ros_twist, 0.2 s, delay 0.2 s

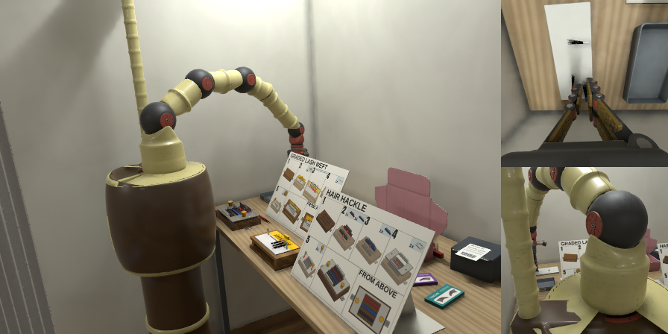R 668 395 51, 0 0 -100, -97 -25 0, 9. Base. Camera 93 -1473 662, 17 95 -25, 98 -20 -9

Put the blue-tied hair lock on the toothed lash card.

twist: {linear: {x: -0.007, y: -0.002, z: 0.027}, angular: {x: 0.00, y: 0.00, z: 0.00}}
gripper: {position: 0.000}
cmd_vel: {linear: {x: 0.000, y: 0.000}, angular: {z: 0.00}}
